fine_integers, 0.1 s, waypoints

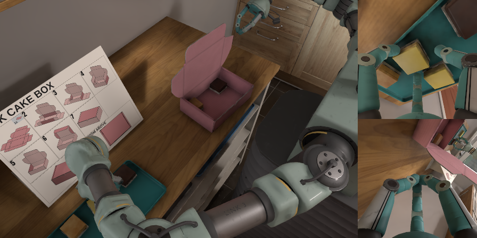R 502 -320 1014, 14 80 -59, 10 58 81, 0, tips 0 -3 146, 2 7 147, -8 4 146. L 472 493 892, 1 7 -100, -20 -98 -7, 68, tips 0 42 146, 37 -21 146, -37 -21 147. Base. Camera 103 619 1686, 37 -50 -78, -79 -61 1
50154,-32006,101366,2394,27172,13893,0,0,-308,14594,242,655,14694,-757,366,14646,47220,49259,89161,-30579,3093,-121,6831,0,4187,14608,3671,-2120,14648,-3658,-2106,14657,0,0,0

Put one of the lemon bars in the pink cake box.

50155,-32045,101353,2391,27165,13901,3338,0,1977,12991,-2567,-1453,12015,2174,-1226,12185,47238,49250,89142,-30580,3094,-122,5004,0,3262,14602,2763,-1576,14643,-2777,-1569,14651,61,-1,-1
